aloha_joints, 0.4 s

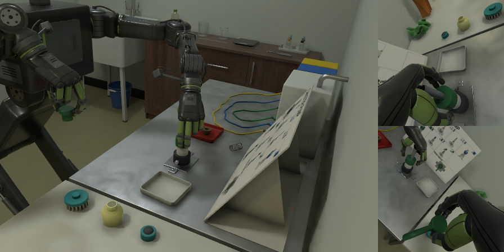R joints 69 75 -42 144 -100 87 -129, 341 -232 224, -1 0 -100, 97 26 -1, 30, tips 15 23 124, 24 68 126, 6 69 125, -10 43 56, -22 42 51. L joints 88 27 -95 84 92 -47 -6, 546 13 90, 0 0 -100, -48 88 0, 56, tips 15 -11 124, 24 -82 125, 6 -82 125, -10 -41 65, -22 -39 59. Torso joints 376. Base. Camera 910 -747 563, -37 81 -46, 89 45 7
[1.528, 0.471, -1.662, 1.462, 1.608, -0.814, -0.109, 0.59, 0.015, -0.011, 0.124, 0.024, -0.082, 0.125, 0.006, -0.082, 0.125, -0.010, -0.041, 0.065, -0.022, -0.039, 0.059, 1.204, 1.312, -0.737, 2.513, -1.738, 1.524, -2.259, 0.32, 0.015, 0.023, 0.124, 0.024, 0.068, 0.126, 0.006, 0.069, 0.125, -0.010, 0.043, 0.056, -0.022, 0.042, 0.051, 0.376, 0.000, 0.000, 0.000]

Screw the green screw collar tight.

[1.662, 0.483, -1.677, 1.515, 1.626, -0.868, 0.046, 0.59, 0.016, -0.011, 0.124, 0.024, -0.083, 0.125, 0.006, -0.082, 0.125, -0.010, -0.040, 0.066, -0.022, -0.039, 0.060, 1.202, 1.307, -0.725, 2.511, -1.733, 1.533, -2.260, 0.16, 0.016, 0.041, 0.120, 0.022, 0.058, 0.123, 0.007, 0.061, 0.123, -0.010, 0.043, 0.056, -0.022, 0.042, 0.051, 0.374, 0.000, 0.000, 0.000]
